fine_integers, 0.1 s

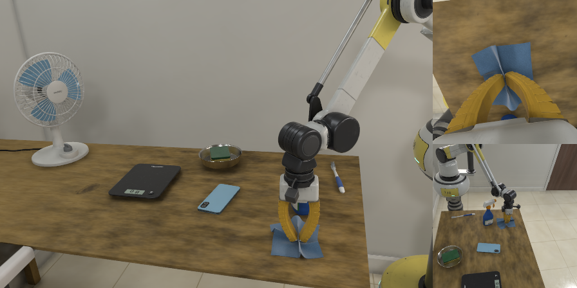R 488 459 3, 0 0 -100, 100 9 0, 2. Camera 415 1323 620, 27 -88 -38, -96 -27 -7
48848,45907,337,21226,23120,25,202

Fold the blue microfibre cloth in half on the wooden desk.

47603,45834,3179,20823,22686,971,454
